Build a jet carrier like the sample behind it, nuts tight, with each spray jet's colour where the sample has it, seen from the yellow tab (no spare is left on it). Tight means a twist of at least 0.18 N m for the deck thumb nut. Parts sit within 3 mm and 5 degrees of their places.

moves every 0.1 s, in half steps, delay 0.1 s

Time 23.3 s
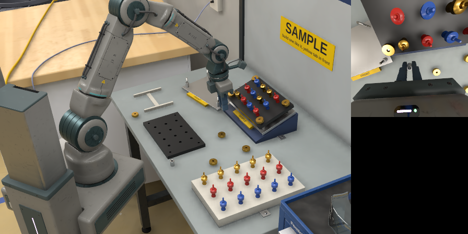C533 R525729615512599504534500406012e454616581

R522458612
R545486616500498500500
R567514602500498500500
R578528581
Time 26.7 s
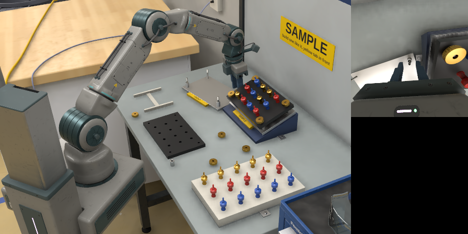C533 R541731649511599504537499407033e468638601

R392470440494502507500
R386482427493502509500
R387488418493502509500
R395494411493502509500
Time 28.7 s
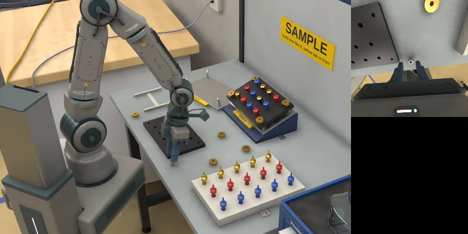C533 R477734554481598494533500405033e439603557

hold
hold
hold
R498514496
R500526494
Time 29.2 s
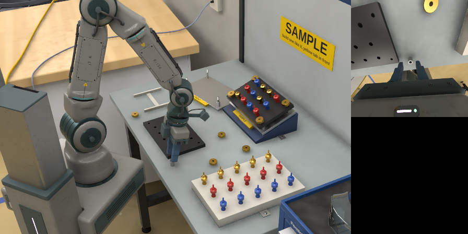C533 R477734554481598494533500405033e439603557

R500532496
R499528498
R498518501
hold
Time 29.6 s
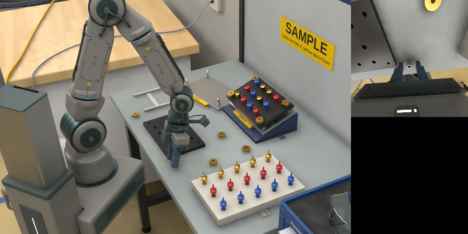C533 R477739553481598493533500406033e445605559

hold
R500500500500500500467
hold
hold
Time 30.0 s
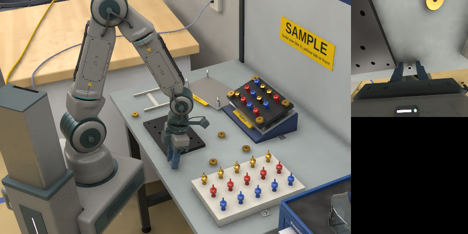C533 R477740553481598493533500405026e445605560

hold
hold
hold
R502478504500502500500
R504456516499506498500
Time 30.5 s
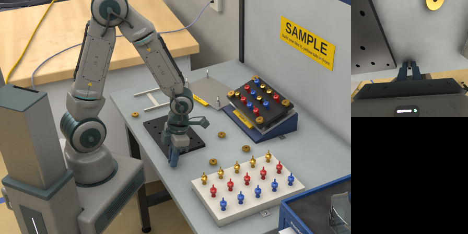C533 R477740553481598493533500405012e446605560

R513440549499510498500
R523440583499514498500
R532448610501516497500
R532458621501518497500
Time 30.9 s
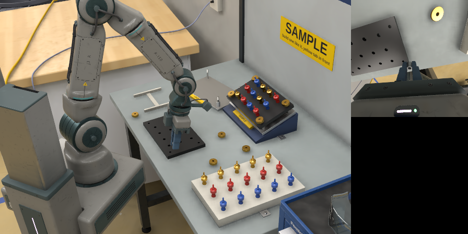C533 R481728565482598494525499403012e436602558

R534466627501520497500
R535474630501520497500
R535478630501518497500
R535482630501518497500
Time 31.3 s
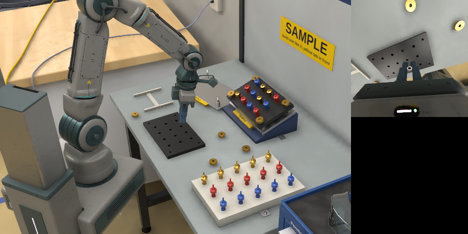C533 R488721592484599497511499401012e437604565

R535484630504518498500
R535488630504520498500
R537490629502520499500
R537492629502518499500
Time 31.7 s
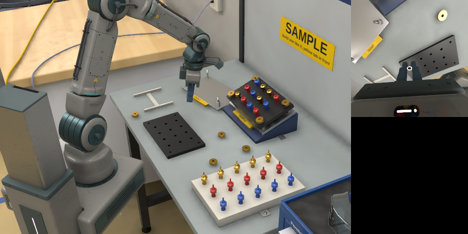C533 R495718619485599500497500400012e442609578

R536494632503518501500
R535496630503518501500
R536498632503518501500
R535500630503520501500
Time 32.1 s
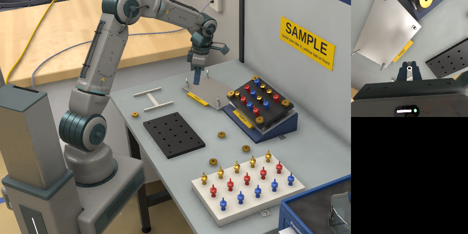C533 R502717646484599503484500401012e449619593

R535502630501520502500
R537506628502518504500
R534510616502516504500
R532514599503516503500
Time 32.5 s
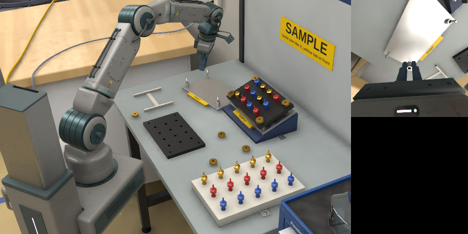C533 R509718673482598505471500404012e457637608

R526516580503512501500
R520522559501510502500
R512520534
R507512512
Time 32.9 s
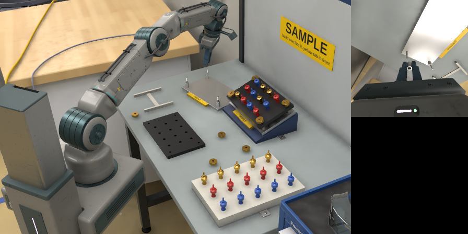C533 R513721689481598507463499407012e466660618

hold
hold
hold
R502514499
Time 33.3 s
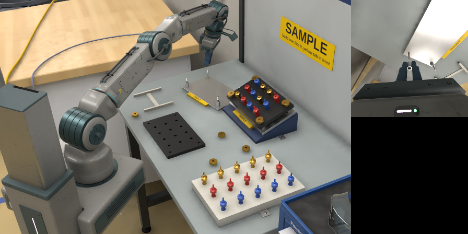C533 R514722690481598507463500407012e467664618

R502530499
R501536502
R499532503
R498536501
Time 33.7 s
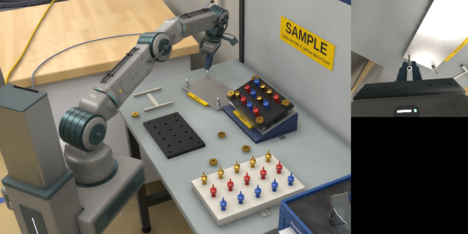C533 R514728690481598507463500407012e467665619

R502548499
R503546501
R502538499
R502524499
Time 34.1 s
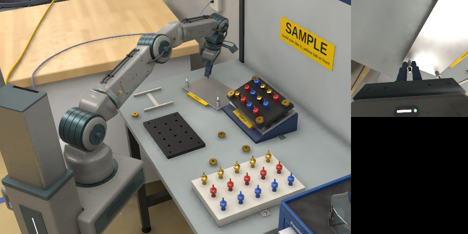C533 R514736690481598507463500407012e467667620

hold
hold
R502502499500502500518
hold
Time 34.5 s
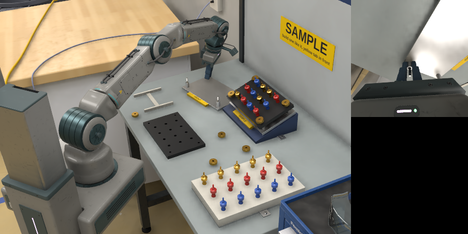C533 R514738690481598507463500407013e467668620

R500500500500500500500
hold
hold
hold
R498480501
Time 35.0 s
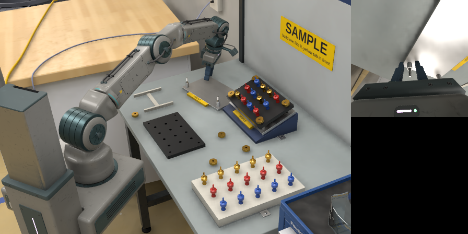C533 R514738690481598507462500407030e467668620

R503462497
R521456477500506500500
R543468452500512500500
R563480431500516500500
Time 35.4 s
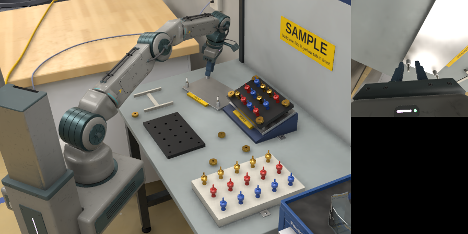C533 R517732687482598508460500408030e468665618

R572492423500516500500
R562502434500514500500
R540506456500510500500
R516504481
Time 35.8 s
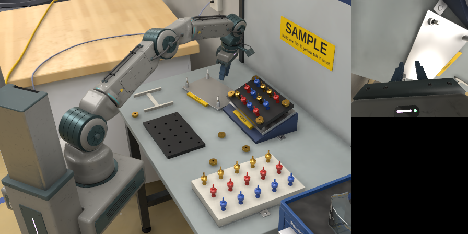C533 R530731673482598510450500413030e473659611

hold
hold
hold
R502500499
B494500501
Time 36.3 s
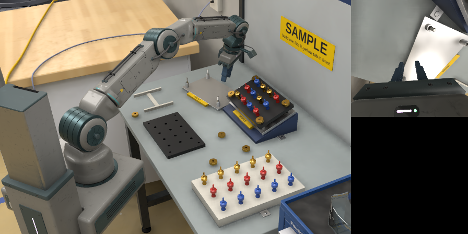C533 R531731672483598510449500414030e474658610

B483500502
B470500503
B459500504
B449500505
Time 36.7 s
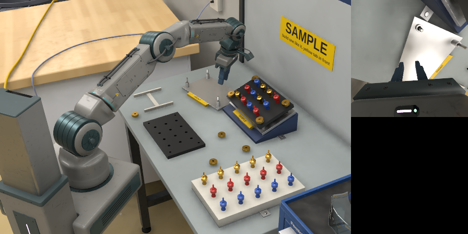C533 R526731665483598510450500413030e471659605

B441500506
B436500506
B433500507
B432499507
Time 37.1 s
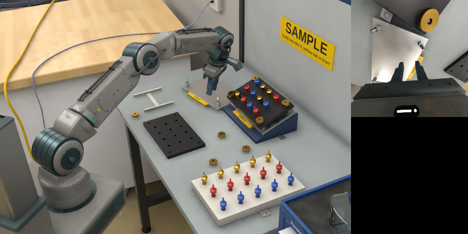C533 R513731645482598510451500413030e459659585

B433499507
B436500506
B443500504
B451500504
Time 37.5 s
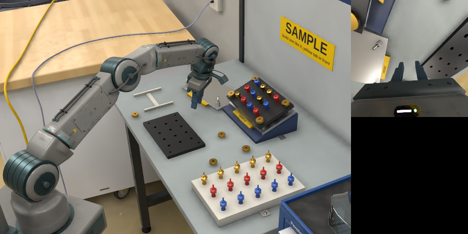C533 R499731622482598510453500412030e445659562

B461500504
B473500503
B485500502
hold
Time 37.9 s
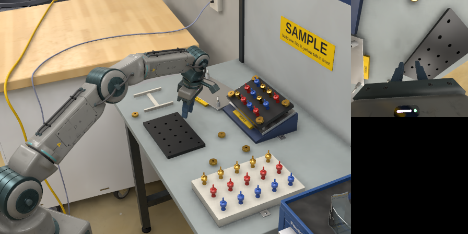C533 R491731610482598510454500411030e437659547

hold
hold
R501496497500488496540
R505492496501474493540
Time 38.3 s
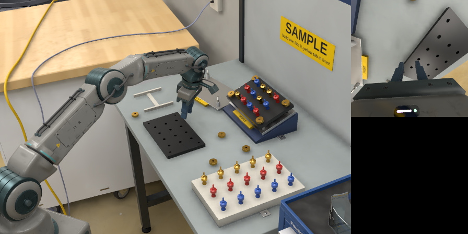C533 R490731610482598509454500411031e437659546

R510494492503462490540
R516502487502454488539
R521508483500444485500
R521514483500436483500
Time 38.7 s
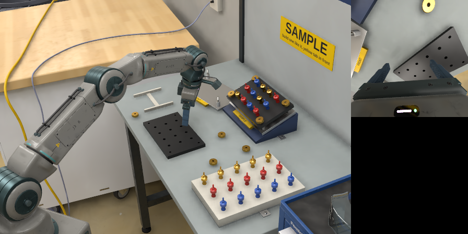C533 R493730608488599506482504402110e436657545

R520518485500434483500
R518520486498436486500
R513518490497448488500
R507516495497462493500
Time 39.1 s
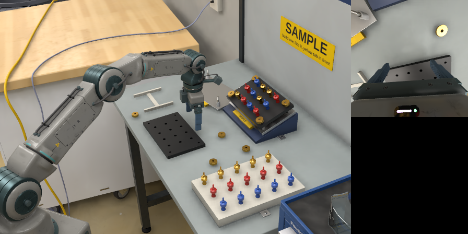C533 R497734605497600502529502404110e436656545

R500508500498480494500
hold
hold
R500498500500500500500
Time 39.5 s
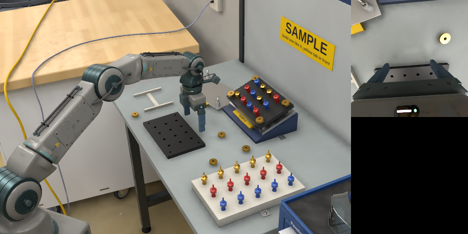C533 R497736604500600500541500409110e435656545

R500502500
R499510498
R501520497
R501524497
R497522499
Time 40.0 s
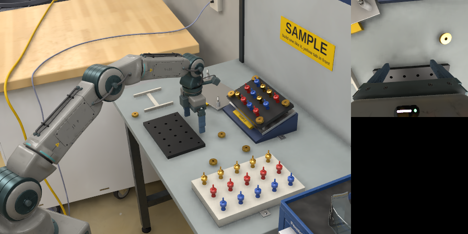C533 R497738604500600500541500409110e435656545

R489514494
R476506488
R463498483
R451498479499500503500
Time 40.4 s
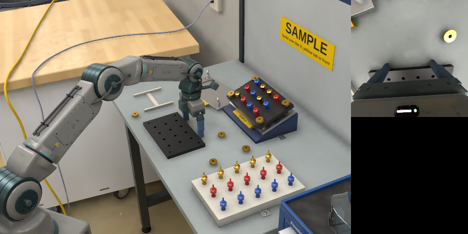C533 R495741603500600500541500409110e434654545

R446500479
R445500477500502500500
R445500477500502500500
R448498478
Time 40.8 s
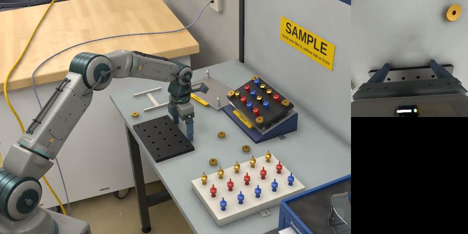C533 R487741599500600500541500409110e428644543

R460498482
R471498488
R487492494
R500486500
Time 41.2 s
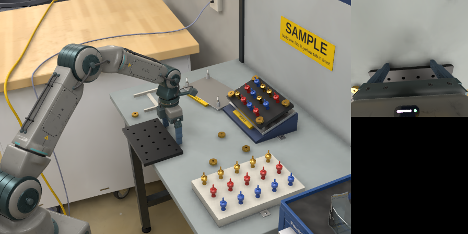C533 R477741595500600500540500408110e422637541

hold
R504494500500502500500
R502500499
hold
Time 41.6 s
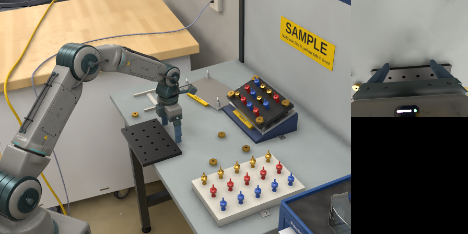C533 R477739595500600500540500408110e422636541

hold
hold
R500482500
R500462500
R500436500
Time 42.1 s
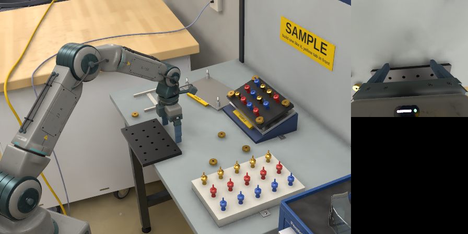C533 R477738595500600500539500408110e422636540

R500418500
R500408500
R499410498
R499430498
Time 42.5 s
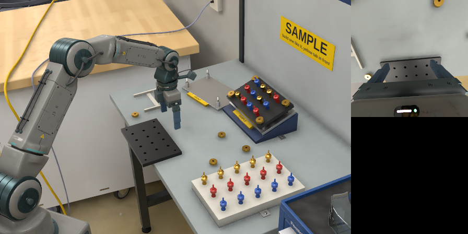C533 R477722595500600500539500408110e419630537

R499454498
R500478500
hold
hold
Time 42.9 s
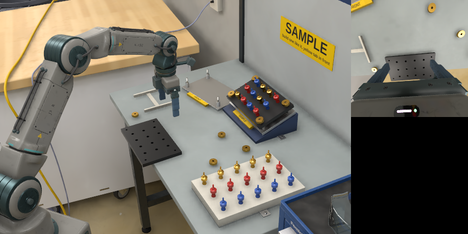C533 R477711594500600500539500408110e418627534

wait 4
R497500499
hold
hold
hold
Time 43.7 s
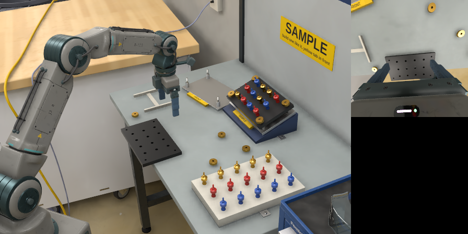C533 R477711594500600500539500408110e418627534

hold
R499500503500498500500
R497504508502494499500
R493508516505488496500
R488514524509480494500e486496503
R482516535512474493500e483494505
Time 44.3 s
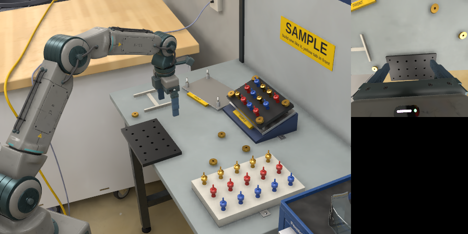C533 R476712596501600502543501410110e417627534

R479520543515468490500e480494504
R472520548518462486500e477492503
R467522552519456484500e475490502
R460522557520452479500e473488502
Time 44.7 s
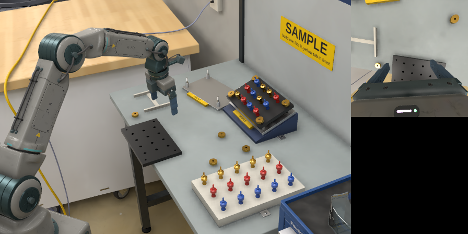C533 R471716604506599513563506422110e413626535

R458522560520448475500e470488501
R449518561522444469500e466488501
R446516559521442466500e463486500
R442512554521442461500e463486500
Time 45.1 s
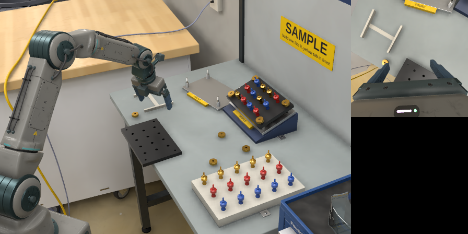C533 R462721617515594531588502452110e407624536

R439508551519444456500e462486498
R437504541517446450500e462486496
R436498534518450448500e464486495
R440492522517456446500e463486493
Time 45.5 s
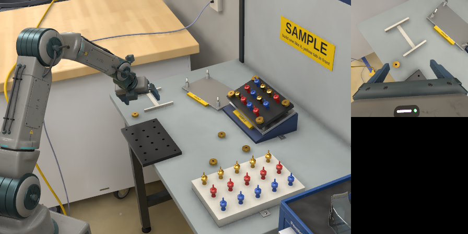C533 R450723627526582551597476489110e400621536

R447488508514466445500e465486493
R454484497513476447500e469488493
R467480483512486450500e473488492
R479478465511496452500e475490491
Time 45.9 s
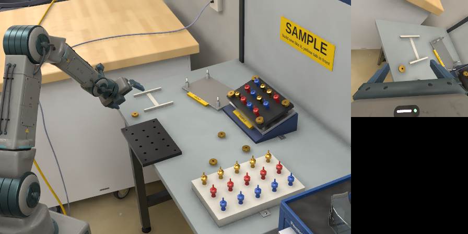C533 R438720629539563567581441508110e392618534

R491476450510506455500e477492492
R500474437508514456500e480492493
R507474426505520459500e483494494
R512472418501524461500e484496493
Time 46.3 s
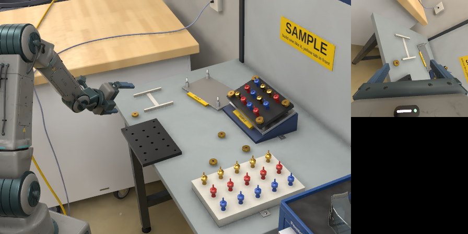C533 R435715619558542570557418502110e388616532

R512470413499524461500e485496495
R512468411498524464500e488496496
R510468414495524465500e490496496
R507468417494522468500e490498496
